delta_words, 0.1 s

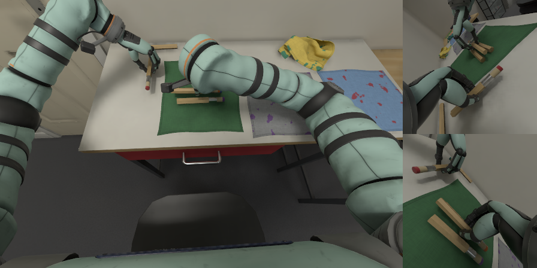R -7 356 309, 0 100 2, -5 -2 100, 11, tips 13 26 105, 18 50 106, 4 50 106. L -164 356 390, 3 100 0, -100 3 -5, 10, tips 13 -28 104, 18 -50 105, 4 -51 105. Base. Head -3 52. Camera 1243, 1 91 41, 100 -1 0

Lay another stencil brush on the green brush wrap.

R right 1 down 3 near 1 close 11t500506499i499497499m500498499 L right 0 close 10t501490497i500507498m500505498 B500500500
